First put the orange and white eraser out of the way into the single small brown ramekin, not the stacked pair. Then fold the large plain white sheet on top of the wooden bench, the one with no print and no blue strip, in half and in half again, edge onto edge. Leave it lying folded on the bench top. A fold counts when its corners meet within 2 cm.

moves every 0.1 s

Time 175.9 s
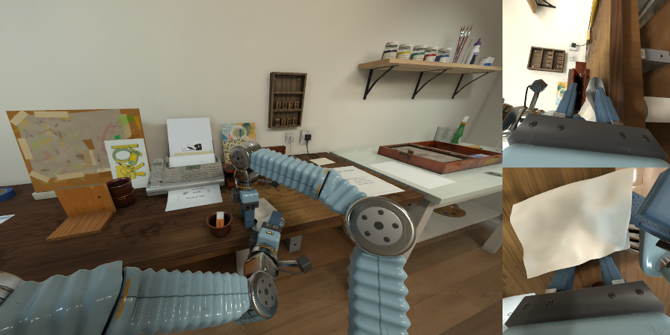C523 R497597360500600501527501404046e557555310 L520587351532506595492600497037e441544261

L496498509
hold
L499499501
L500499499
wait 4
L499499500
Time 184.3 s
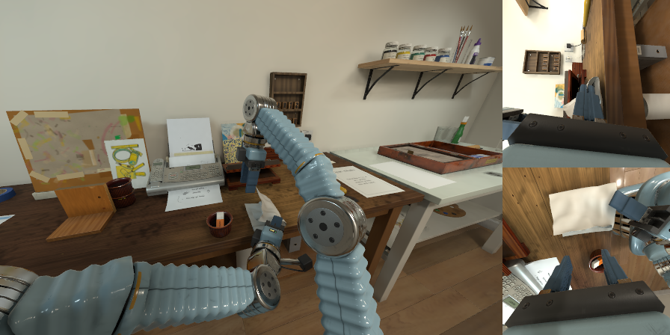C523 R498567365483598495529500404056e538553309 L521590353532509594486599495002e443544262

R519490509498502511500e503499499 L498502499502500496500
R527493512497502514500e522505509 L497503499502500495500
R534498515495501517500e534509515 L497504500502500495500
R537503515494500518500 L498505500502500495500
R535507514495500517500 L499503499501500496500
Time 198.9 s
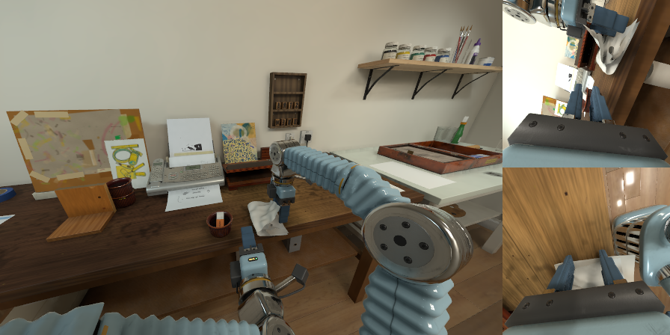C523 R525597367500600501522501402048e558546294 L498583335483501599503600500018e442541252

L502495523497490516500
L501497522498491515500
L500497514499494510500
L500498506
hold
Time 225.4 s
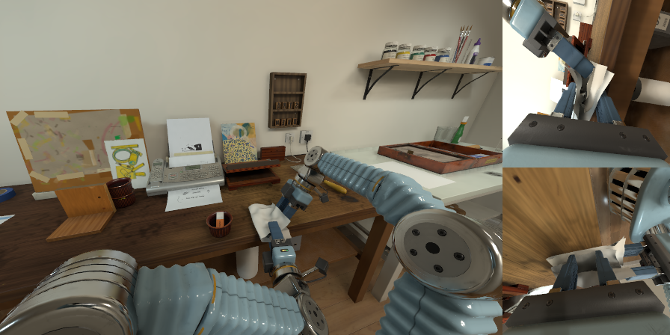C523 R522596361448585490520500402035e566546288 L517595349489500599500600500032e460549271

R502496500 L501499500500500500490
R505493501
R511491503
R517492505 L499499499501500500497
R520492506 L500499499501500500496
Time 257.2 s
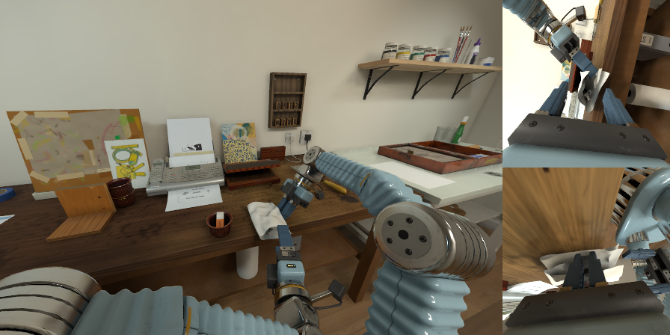C523 R522595360446581476540500408014e565549295 L521590336502500600500600500066e456545262

R499500500500506500500 L496505505500494500503
R499500500500507500500 L495506506500493500500
R499500500500508500500 L496506506500493500505
R499500500500509500500 L495506506500493500500
R499500501500510499500 L496504505500495500500
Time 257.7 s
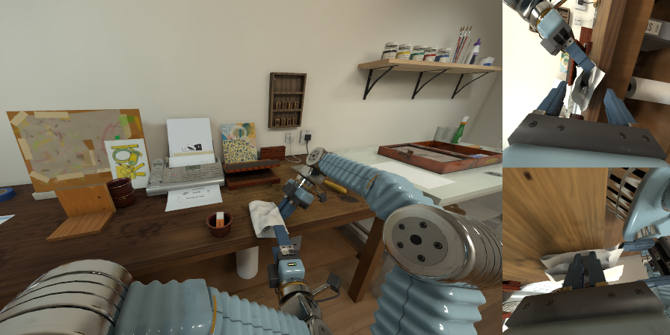C523 R522595361443580483528500404014e566548292 L519594339490500600500600500071e461547266

R499500501500511499500
R499500501500512500500
R499500501501512500500
R499500501501512500500
R499500501500512499500
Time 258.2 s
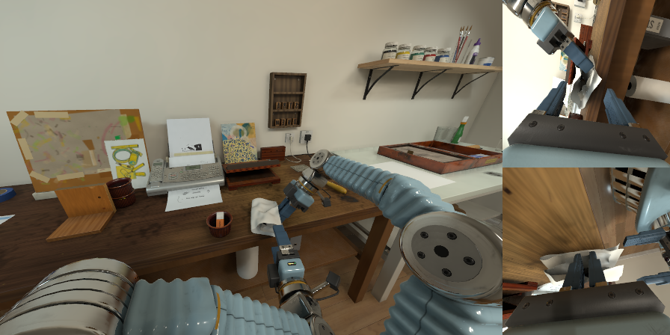C523 R522595362441580495509500400014e568546286 L519594340489500599500600500071e462548266

R499500501500513499500
R499500501500513500500
R500500501500512500500
R500500501500511500500
R499500500500511499500
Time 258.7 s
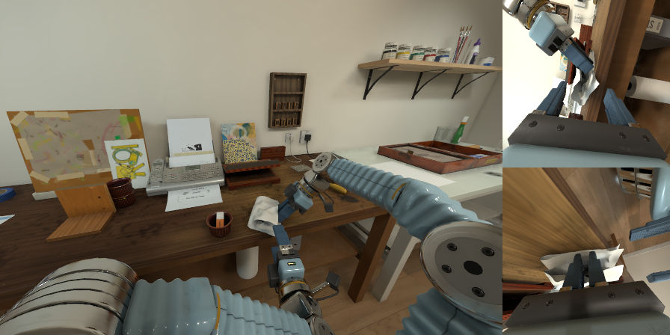C523 R522595363441581507489500401014e569545280 L519594340489500599500600500071e462548266

R499500500500510500500
R500500500500508500500
R500500500
hold
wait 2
R501497499
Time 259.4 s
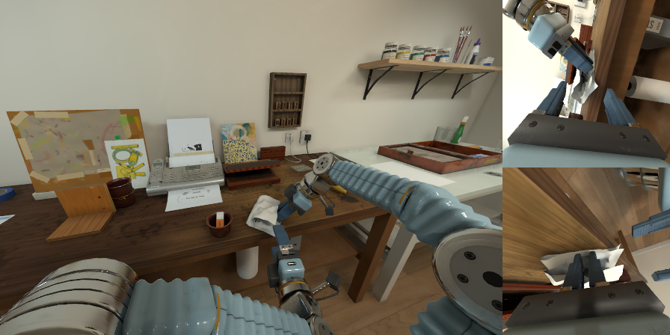C523 R522595363442581512480500402014e570545277 L519594340489500599500600500071e462548266

R502494498
R502491498
R503490497500499500496
R505490496500498500500
R508491494500497500500
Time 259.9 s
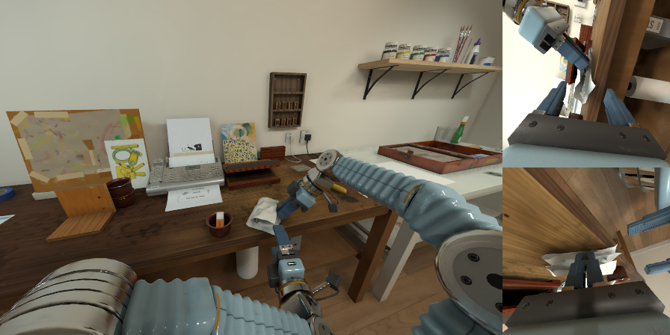C523 R524592362442581511481499402010e570545277 L519594340489500599500600500071e462548266

R509492492500496499497
R509493491500494499500
R505495490500491498500
R501497488500487497495
R497498485500483495500
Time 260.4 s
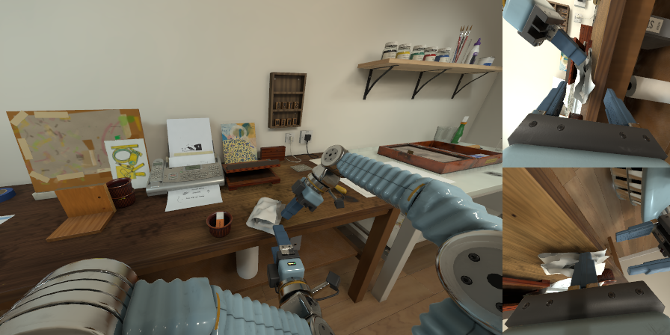C523 R527590357444583502497500400000e570545276 L519594340489500599500600500071e461548266

R496498485500482495500
R497499490500488497500
R498499496500495499500
hold
hold
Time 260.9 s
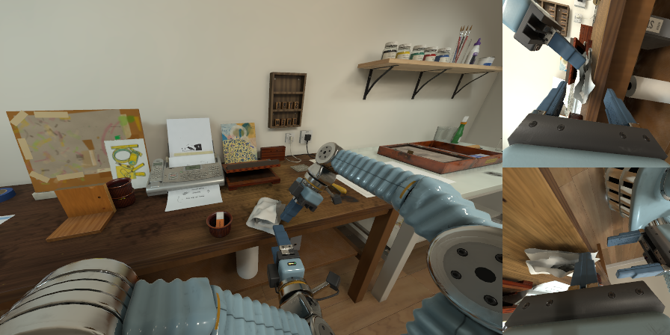C523 R526590354447585494511500401000e569545279 L519594340489500599500600500071e462548266

R500497506500508502510
R501496513500516505513
R502495516500520507500
R501495516501519506500
R498496513501514505500
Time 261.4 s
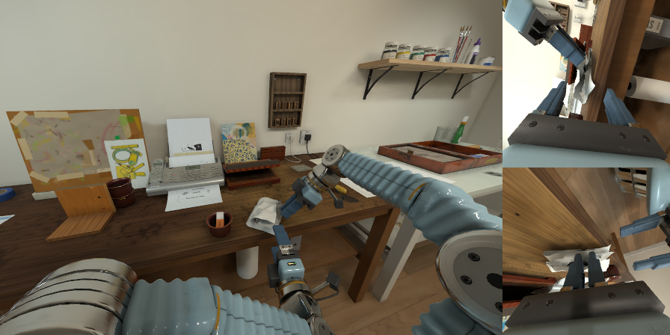C523 R527589361441580509485500401013e570545276 L519594340489500599500600500071e461548266

R495497509501509503500
R492499506
R490500504
R492502503
R495503501
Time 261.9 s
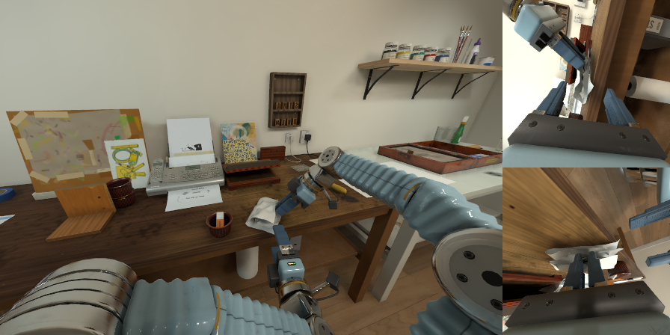C523 R523590364440579512480500402013e570545277 L519594340489500599500600500071e462548266

R497505500
R498507499
R498508499
R499507499
R499507499
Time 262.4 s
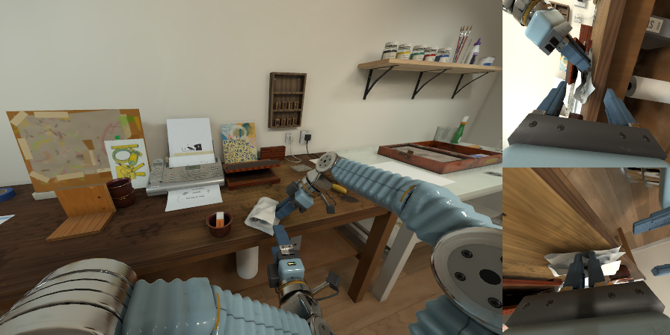C523 R522594364440579512480500402013e570545278 L519594340489500599500600500071e462548266

R499506499
R499504499
hold
hold
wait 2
L499500501500500500487
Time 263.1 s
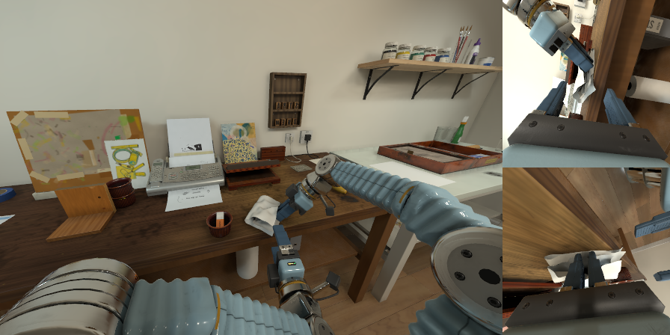C523 R522595364439579512480500402013e570545278 L519594340489500599500600500071e462548266

L499502503500500500475
L499504504
L499504504501500500485
L499504504
L499504505500500500496
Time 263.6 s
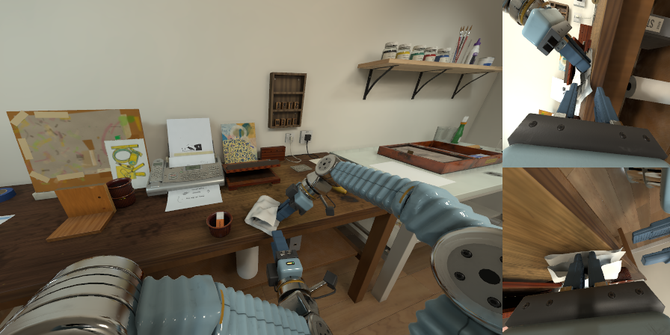C523 R522595364439579512480500402013e570545278 L519596342489500599500600500033e463549268

L499502506
L498501507
L498500508
L498499510
L498499510
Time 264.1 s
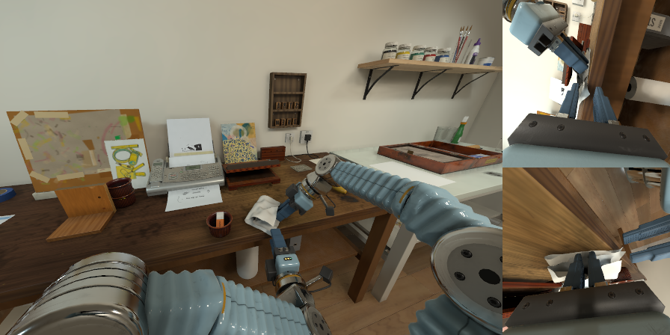C523 R522595364439579512480500402013e570545278 L518597346489500599500600500029e463550270

L498498509
L499498506
hold
hold
L500499499500500500493
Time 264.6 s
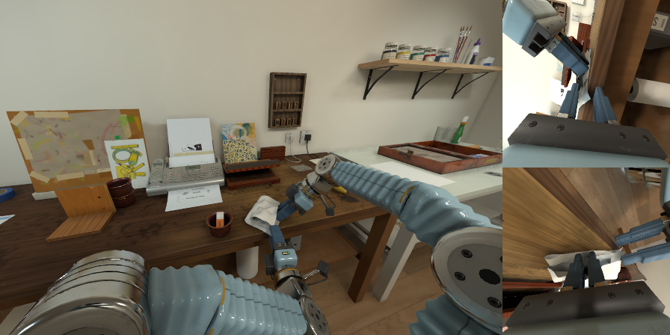C523 R522595364439579512480500402013e570545278 L518597349489500599500600500029e462550271

hold
hold
hold
L499498499500500500492
hold
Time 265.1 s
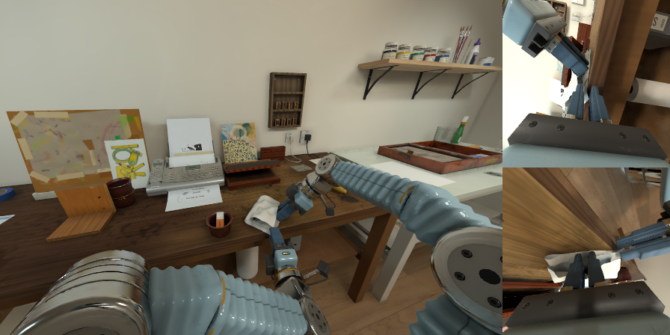C523 R522595364439579512480500402013e570545278 L518597349489500599500600500014e462550271

L499498499500500500493
hold
L499499500500500500504
hold
L500499500500500500495
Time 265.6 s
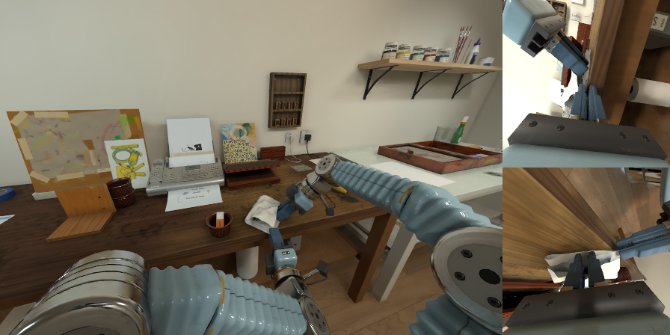C523 R522595364439579512480500402013e570545278 L518598349489500599500600500007e462550271

L500498499
hold
hold
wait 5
L499499500494500499500
L499499501487500498500
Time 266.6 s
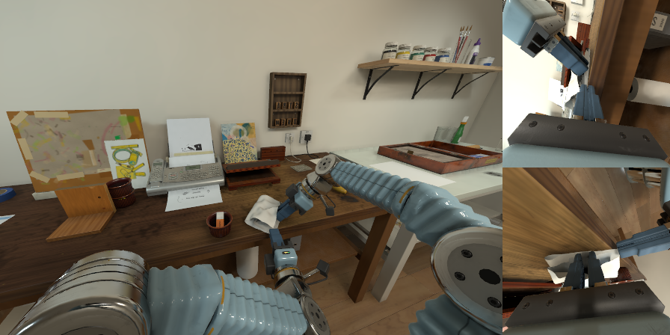C523 R522595364439579512480500402013e570545278 L518598349489503599500600497002e462550271

L499498500483500498500
L499499500482500498500
R499500499 L500500500482500498500
L500500500482500498500
L500501500482500498500
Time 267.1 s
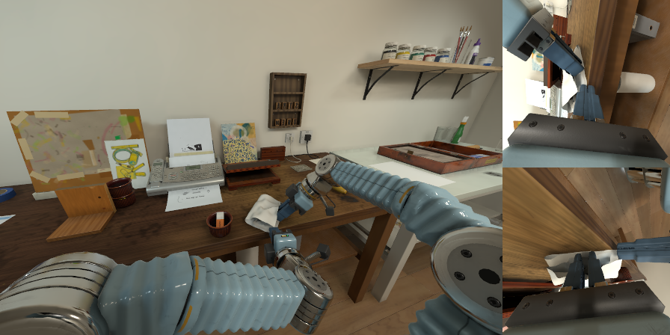C523 R522595364439579513480500402013e570545278 L518597350489531594503595469002e455547269

L500501499482500498500
L500502499482501498500
L499502499481501497500
L499503500481500497500
L500503500481500498500
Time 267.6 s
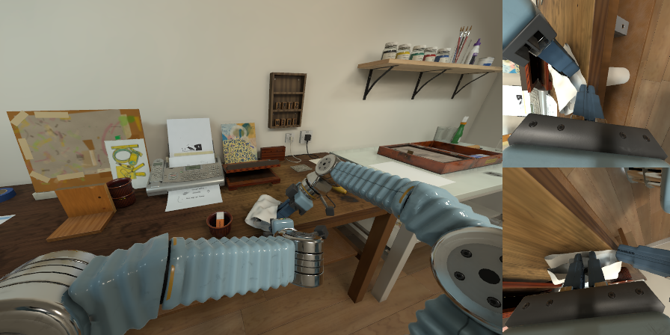C523 R522595364439579513480500402013e570545278 L518597350491557582507582443002e451548270

L500504500481500498500
L500504499481500498500
L500505499481500498500
L500505499480500498500
L500505499480500497500
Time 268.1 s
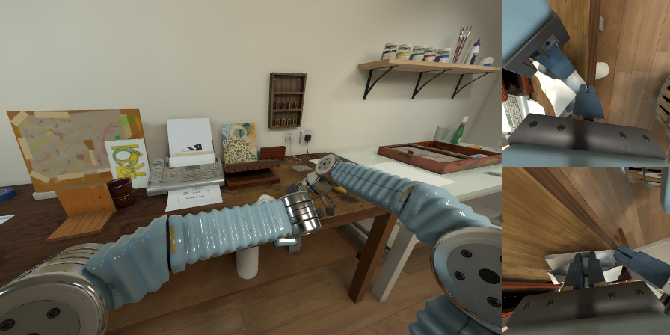C523 R523595364439579513480500402013e570545278 L518597350493579561508562422003e452551276

L499505499481500498500
L499505498487500499500
hold
L500505498
hold
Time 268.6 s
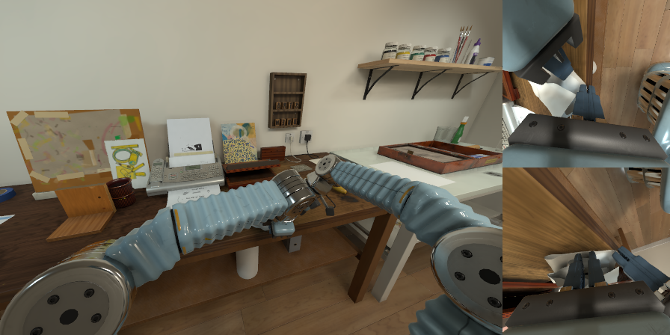C523 R522595364439579512480500402013e570545278 L518597350495588548509548413003e453554280

hold
L499503498505500500500
L499500497512500501500
L500500497515500502500
L499500498515499502500
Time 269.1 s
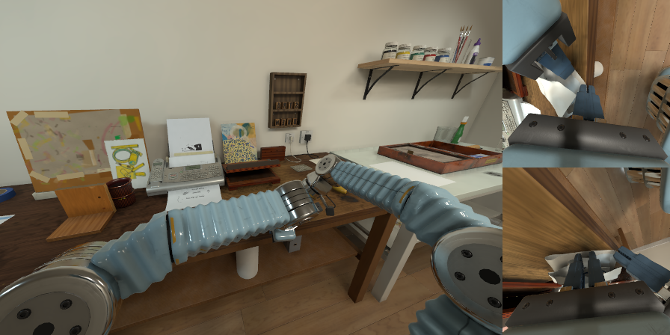C523 R522595364439579512480500402013e570545278 L518597350494580559509560420002e451551276

L499500498515499502500
L499500498516500502500
L499500498516500502500
L499499498515500501510
L499500498511500501506
